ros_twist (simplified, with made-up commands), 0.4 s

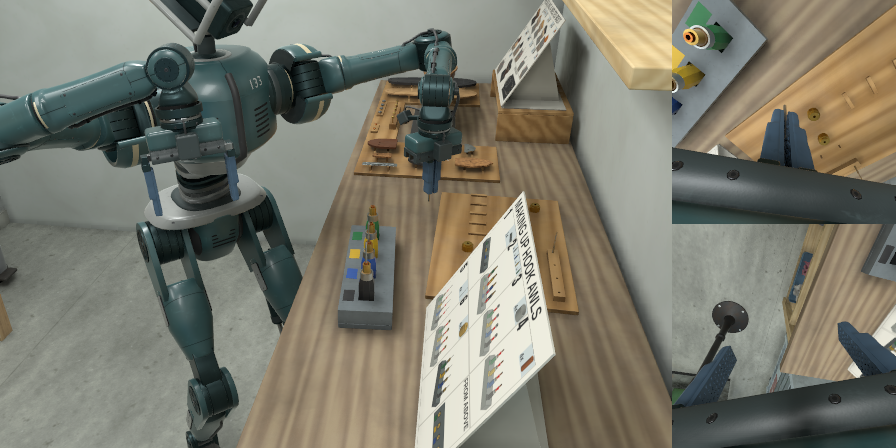R 428 -217 1115, 14 0 -99, 26 97 3, 110. L 413 303 980, 0 0 -100, 15 99 0, 3. Base. Camera 1298 -543 1565, -72 49 -48, 57 82 -2

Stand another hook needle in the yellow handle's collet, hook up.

right_twist: {linear: {x: 0.000, y: 0.000, z: 0.000}, angular: {x: 0.00, y: 0.00, z: 0.00}}
right_gripper: {position: 0.110}
left_twist: {linear: {x: -0.005, y: -0.270, z: 0.028}, angular: {x: 0.02, y: 0.01, z: 0.28}}
left_gripper: {position: 0.000}
cmd_vel: {linear: {x: 0.000, y: 0.000}, angular: {z: 0.000}}
